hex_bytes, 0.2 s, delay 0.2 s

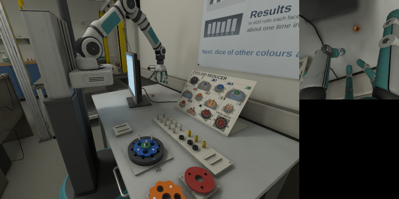R 86 290 1162, 0 100 -1, 78 0 63, 43, tips 0 -29 146, 112 -36 130, 17 24 147, -17 24 147, -112 -36 129. Base. Camera 436, -1 37 93, 100 3 0

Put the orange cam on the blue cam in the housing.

90F76B938800800800BB0800800800800800800800800800800800800800800800800800800
